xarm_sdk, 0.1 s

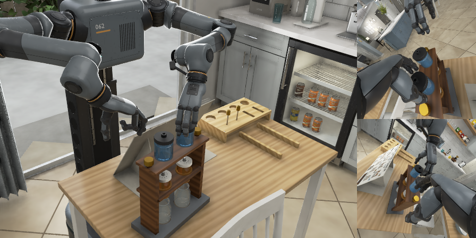R 533 -249 390, 0 0 -100, 27 96 0, 75, tips 17 1 124, 28 92 125, 6 92 125, -13 40 67. L 564 -35 349, 0 0 -100, -59 81 0, 73, tips 17 -2 124, 28 -91 124, 6 -92 124, -13 -40 67. Base. Camera 1259 -703 937, -64 58 -51, 66 75 3
right.set_servo_cartesian([533.0, -248.5, 390.4, 179.9, 0.0, 164.5])
right.set_gripper_position(666)
right.move_thumb(17.0, 0.6, 123.6)
right.move_index(27.7, 92.2, 124.5)
right.move_middle(5.6, 92.4, 124.9)
right.move_ring(-13.1, 40.4, 66.6)
left.set_servo_cartesian([563.9, -35.5, 349.4, -180.0, 0.1, -144.1])
left.set_gripper_position(647)
left.move_thumb(17.1, -1.7, 123.5)
left.move_index(27.6, -91.0, 124.3)
left.move_middle(5.6, -91.7, 124.2)
left.move_ring(-13.1, -40.4, 66.8)
base.move(0.0, 0.0, 0.0)

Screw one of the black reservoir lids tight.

right.set_servo_cartesian([533.0, -248.5, 390.4, 179.9, 0.1, 164.5])
right.set_gripper_position(663)
right.move_thumb(17.1, 0.7, 123.6)
right.move_index(27.5, 92.1, 124.4)
right.move_middle(5.6, 92.2, 124.9)
right.move_ring(-13.3, 40.6, 65.9)
left.set_servo_cartesian([563.8, -35.6, 349.2, -180.0, 0.1, -129.1])
left.move_thumb(17.1, -1.8, 123.5)
left.move_index(27.7, -91.2, 124.3)
left.move_middle(5.6, -92.3, 124.1)
left.move_ring(-13.2, -40.5, 66.3)
base.move(0.0, 0.1, 0.0)
